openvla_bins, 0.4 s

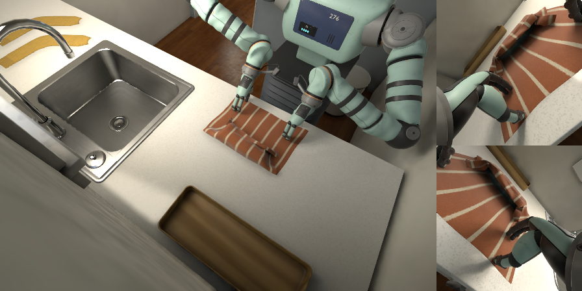R 91 -155 880, -1 51 86, -58 70 -42, 47, tips 12 10 104, 18 70 105, 4 70 105. L 255 -54 822, -1 51 86, 58 -70 42, 48, tips 13 -9 104, 18 -69 105, 3 -70 105. Base. Camera 1606, 0 -50 -87

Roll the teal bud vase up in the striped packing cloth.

130 128 99 124 126 129 152 129 128 128 128 128 128 128 128 128 128 128 128 128 128 128 153 128 128 128 128 128 128 128 128 128 128 128 128
